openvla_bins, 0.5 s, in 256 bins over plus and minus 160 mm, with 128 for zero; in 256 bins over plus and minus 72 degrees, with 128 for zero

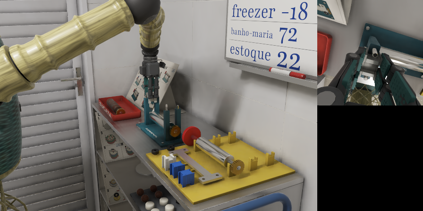R -33 -56 1454, 2 96 29, 42 26 -87, 28. Base. Camera 546, -2 -95 -30

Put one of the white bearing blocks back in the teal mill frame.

128 170 141 128 128 128 40 128 128 128
